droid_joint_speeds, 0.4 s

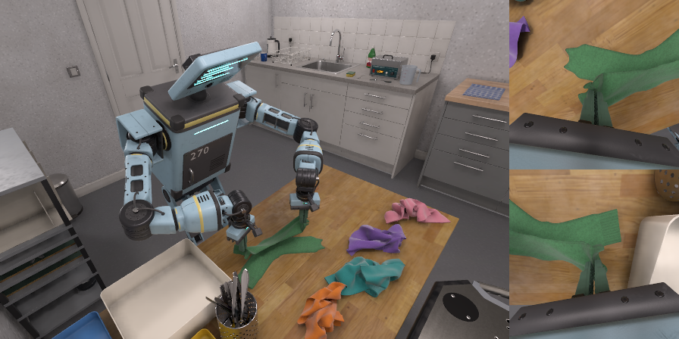R joints 90 36 -86 104 72 -87 56, 455 -151 856, 0 0 -100, 21 -98 0, 5. L joints 95 24 -89 82 77 -83 13, 535 114 858, 0 0 -100, -71 -70 0, 3. Torso joints 456. Base. Camera 1008 -600 1651, -61 58 -54, 71 70 -4

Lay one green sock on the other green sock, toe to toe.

[-0.10, -0.10, -0.06, -0.42, -0.08, 0.21, -0.27, 0.94, -0.10, -0.26, -0.08, -0.57, -0.01, 0.21, -0.28, 1.00, 0.000, 0.000, 0.000, 0.000]
